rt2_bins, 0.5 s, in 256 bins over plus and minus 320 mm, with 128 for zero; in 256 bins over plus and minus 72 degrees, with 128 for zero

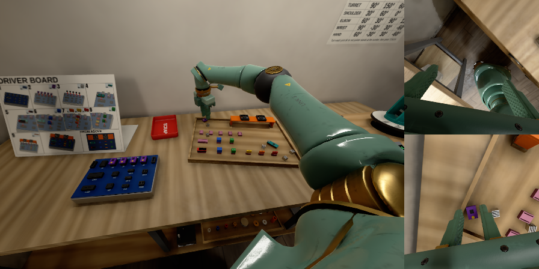R 638 -430 47, -1 -13 -99, -100 7 0, 28. L 452 359 237, 0 0 -100, 0 -100 0, 110. Base. Head -38 40. Camera 181 -52 415, 61 -47 -64, -61 -79 0

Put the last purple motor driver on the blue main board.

0 128 128 126 128 128 128 255 128 128 128 128 128 128 0 128 128 128 128 128
